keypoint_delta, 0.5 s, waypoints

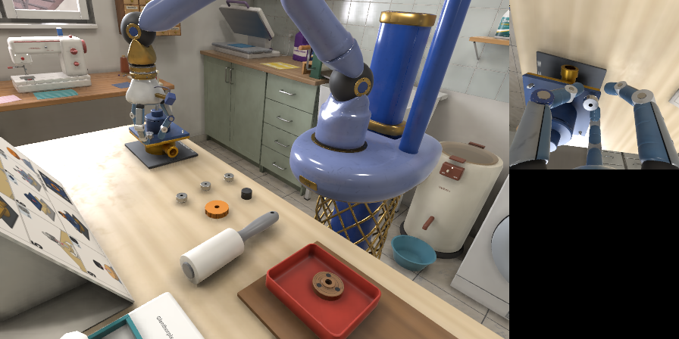R -254 323 749, 0 100 0, -91 0 -42, 39, tips 0 -26 147, 23 13 147, -25 17 148. Base. Camera 410, 3 48 88, 100 -6 0

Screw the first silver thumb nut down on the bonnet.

R509500509488500494515501507t500500500i500500500m507494498 B500500500
